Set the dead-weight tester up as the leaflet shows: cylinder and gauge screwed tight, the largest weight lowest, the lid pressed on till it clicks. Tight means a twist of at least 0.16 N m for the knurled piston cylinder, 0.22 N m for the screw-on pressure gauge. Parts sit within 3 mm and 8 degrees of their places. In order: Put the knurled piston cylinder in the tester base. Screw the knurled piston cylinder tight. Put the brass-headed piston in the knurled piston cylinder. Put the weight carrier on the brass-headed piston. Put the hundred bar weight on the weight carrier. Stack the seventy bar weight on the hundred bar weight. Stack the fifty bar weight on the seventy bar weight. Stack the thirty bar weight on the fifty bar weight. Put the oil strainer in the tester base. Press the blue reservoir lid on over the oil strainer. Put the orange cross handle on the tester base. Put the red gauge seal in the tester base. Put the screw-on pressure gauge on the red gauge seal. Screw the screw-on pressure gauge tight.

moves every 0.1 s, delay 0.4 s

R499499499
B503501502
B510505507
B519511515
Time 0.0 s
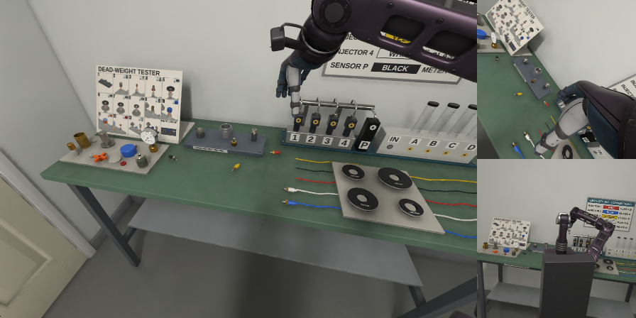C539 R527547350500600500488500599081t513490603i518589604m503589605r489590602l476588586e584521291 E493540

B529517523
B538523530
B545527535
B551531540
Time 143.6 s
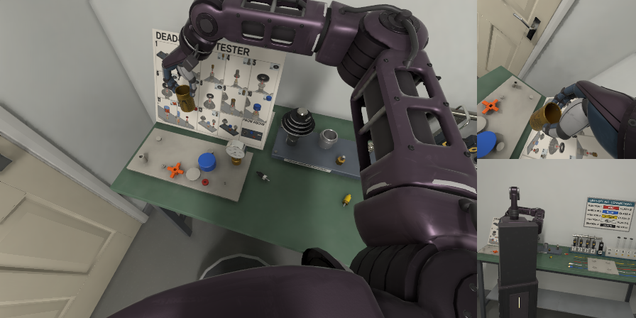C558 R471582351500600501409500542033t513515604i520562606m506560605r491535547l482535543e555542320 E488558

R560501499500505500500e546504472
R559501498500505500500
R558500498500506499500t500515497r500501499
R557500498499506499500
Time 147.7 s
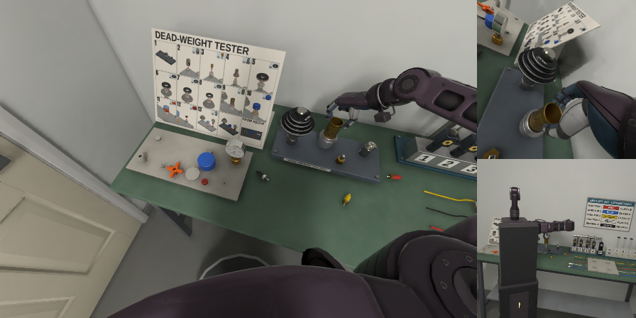C558 R575614352499600500433500574033t513515604i520562606m505560605r491536547l482535543e611555275 E488558

R499505499
R499505499
R499505500
R499506500
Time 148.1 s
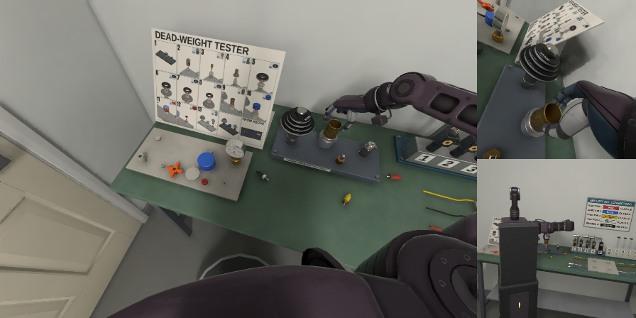C558 R575617352499600500433500574033t513515604i520561606m505560605r491536547l482535543e610555275 E488558

R499506500
R499506499
R499506499e500499503
R499506499e499499503
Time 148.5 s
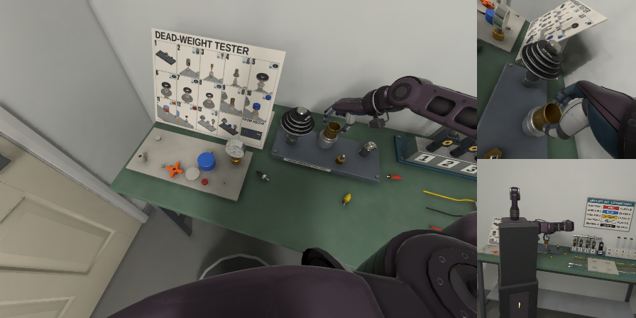C558 R575619352499600500433500574033t513515604i520561606m505560605r491536547l482535543e610555276 E488558

R500505500500500500500t500515497e499499503
R500506499
R499505500
R499504500
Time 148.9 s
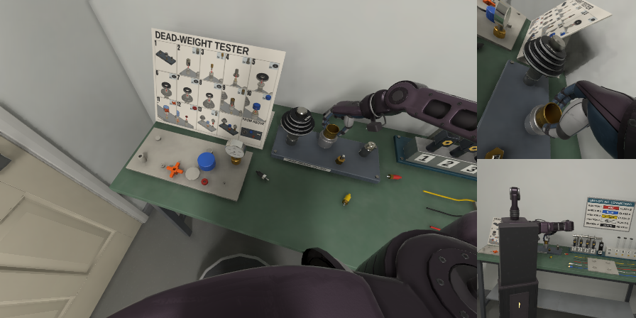C558 R575622352499600500432500574033t513515604i520561606m505560605r491536547l482535543e610556276 E488558

R499502500
hold
hold
hold
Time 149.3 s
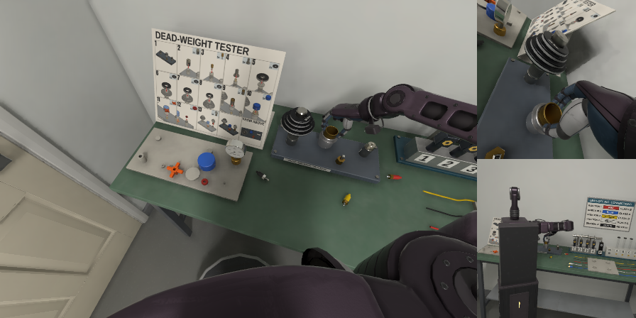C558 R576624352499600500432500574033t513515604i520561606m505560605r491536547l482535543e610556277 E488558

Rt500508499i500496499m500497499
R499499499t499500500i500499500m500499500
Rt500498500i500502500m500502500
Rt500496500i500504500m500504500
Rt500490500i500511500m500512500r500500501l500500501
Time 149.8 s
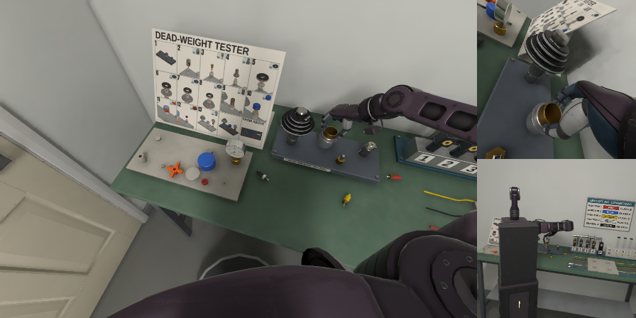C558 R576624352499600500432500574033t513515604i520561606m505560605r491536547l482535543e609556277 E488558

Rt500490500i500511500m500512500r500497503l500499503
Rt500494500i500507500r500498505
Rt500499500r500499503l501499504
Rm501501500r500500502l500500503
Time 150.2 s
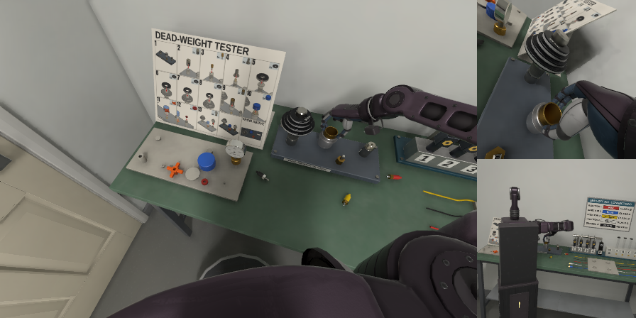C558 R576624351499600500432500574039t513512605i520565606m505563605r491536547l482535543e610556277 E488558

R499499500r500500502
R499497500
R499495500r500500502l501500501
R499491499r500500502
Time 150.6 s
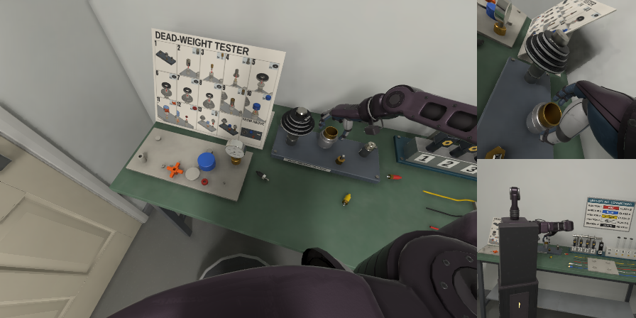C558 R576624351499600500432500574057t512504605i520574606m505573605r491534551l482534547e610556277 E488558

R499487499
R497478494500499500500t500491500i500509500m500509500r500500502l500499501
R494466485500498500500
R488458474500497500500
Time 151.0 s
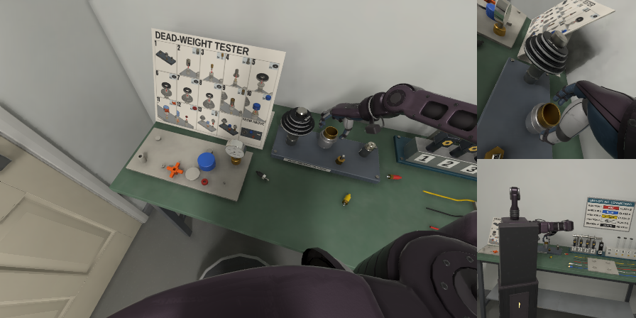C558 R576623352499600500432500574056t512505605i520574606m506574605r491534553l482534549e610556277 E488558

R481456468500496500500
R470463468500494500500
R458473473499491500500
R449485479499489500500
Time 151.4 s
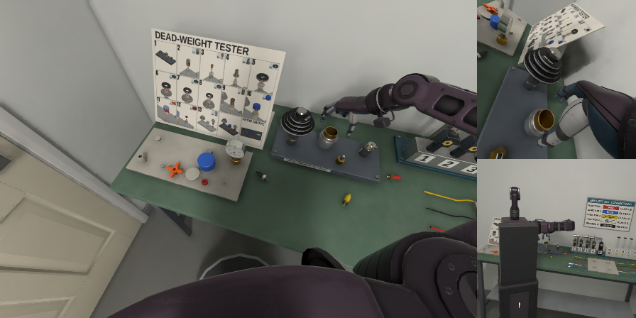C558 R574613348499600500431499573072t512497605i520582606m506581605r491534556l482533550e611554273 E488558

R442494484499488500500
R440500487500488500500
R440502487500487500500
R440501487500487500500
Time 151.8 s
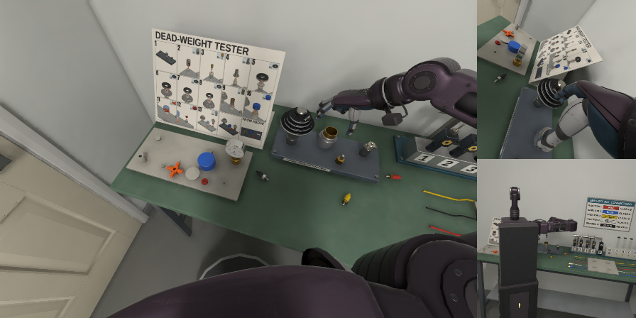C557 R562601337500600500425500566074t512496605i520582606m506582605r491534556l482533550e614552266 E488558

R440501487500488500500e480498540
R439501488500488500500e476497542
R439500488500488501500e470497543
R438500488500487501500e465499543
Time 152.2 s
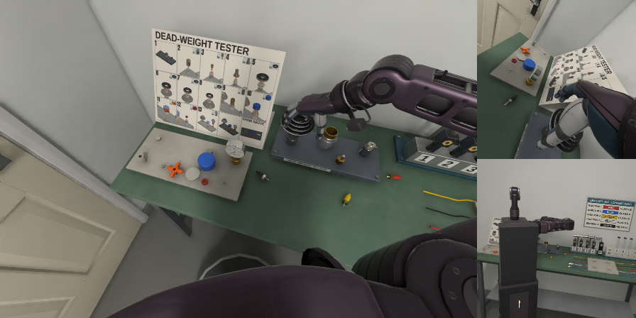C558 R540600332500600500415500553074t512496605i520582606m506582605r491534556l482533550e610553276 E488558

R440499488500487500500
R440500489500487500500
R440501492500488500500
R444508498500488501500
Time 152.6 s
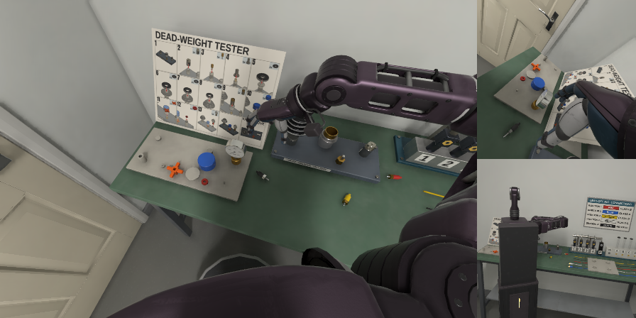C558 R517600328500600500408500539074t512496605i520582606m506582605r491534556l482533550e601552292 E488558

R450518507501488501500
R460528514501488501500e461515519
R470534519501490500500e465518514
R479535519500493500500e473518509
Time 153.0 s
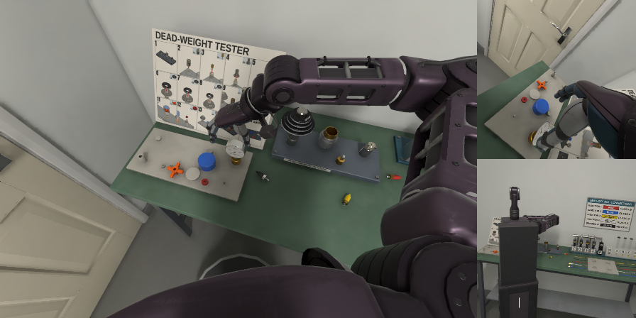C558 R494601324501600500402501522074t512496605i520582606m506582605r491534556l482533550e584552309 E488558

R487531514501496500500
R493523508501498501500
R497513502501499501500
R499505500
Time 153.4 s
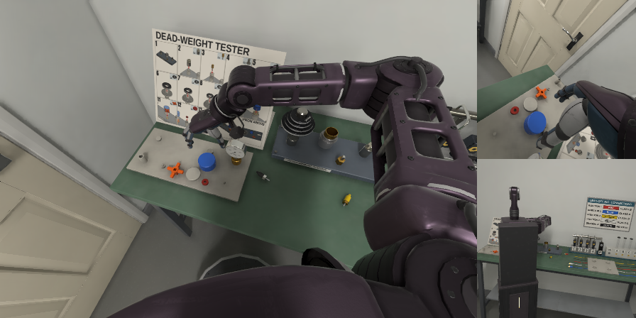C558 R479612330501600500400501507074t512496605i520582606m506582605r491534556l482533550e568557317 E488558

R500501499
hold
hold
hold
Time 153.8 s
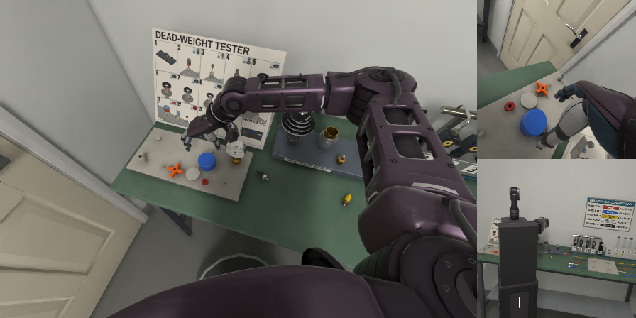C558 R477620333500600500400500504074t512496605i520582606m506582605r491534556l482533550e563563318 E488558

hold
hold
R500500499
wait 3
R499513498
R500526498
R500534499
R500532500
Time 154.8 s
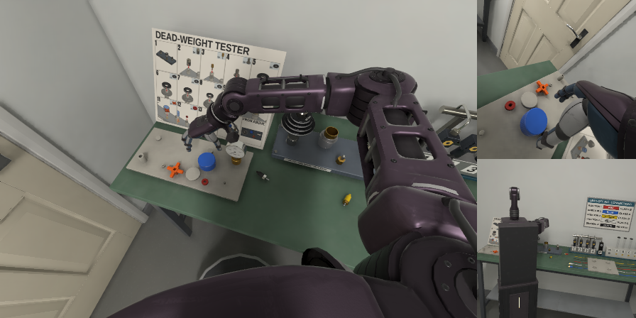C558 R477620333500600500400500504074t512496605i520582606m506582605r491534556l482533550e563563318 E488558

R499527499
R499519498
R499510499
hold
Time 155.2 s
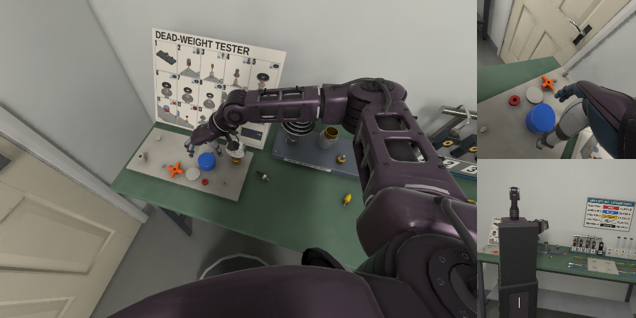C558 R477629333500600500400500504074t512496605i520582606m506582605r491534556l482533550e562567318 E488558

hold
Rt500505500i500496500m500494500
Rt500511500i500490500m500488500
Rt500511500i500490500m500488500
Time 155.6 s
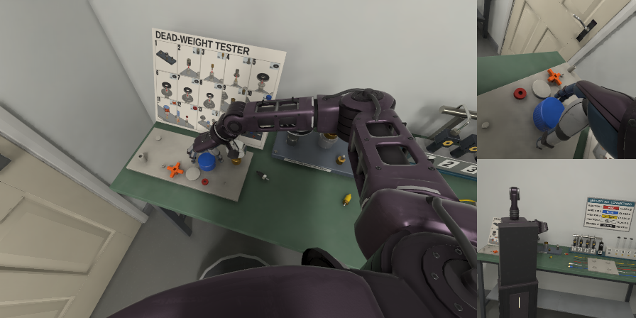C558 R477636333500600500400500504074t512496605i520582606m506582605r491534556l482533550e561572317 E488558

Rt500510500i500491500m500489500
Rt500503500i500492500m500495500
Rt500498500i500502500m499500500
Rt500506500i499501500m500498500r500500499
Rt501515499i499498500m500495499r500500497l501500498
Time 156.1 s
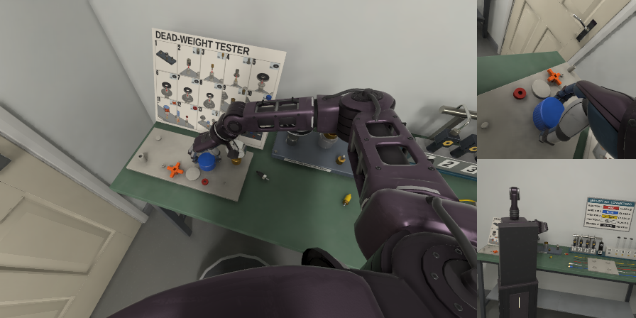C558 R477636333500600500400500504055t512505605i520574606m506572605r491534556l482533550e561572317 E488558

Rt501519498i499492499m500491498
Rt501516498m500490497
Rt501517498i500490499m500488497r500500498l501500498
Rr500500498
